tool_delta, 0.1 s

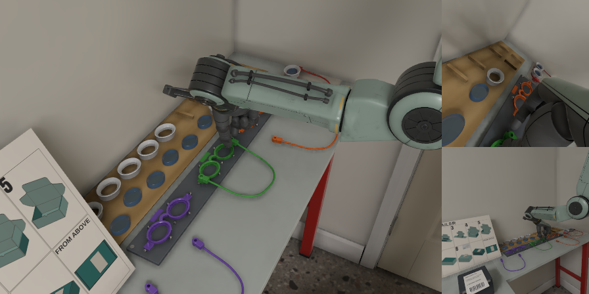R 24 646 771, 1 100 2, 44 -3 90, 8, tips 19 37 149, 21 75 150, 8 53 90, -13 48 80. Base. Camera 1428, 0 66 75, 100 0 0

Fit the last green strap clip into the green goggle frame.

R500500500500500500497t500503499i500498499m500500500r500500501 B500500500
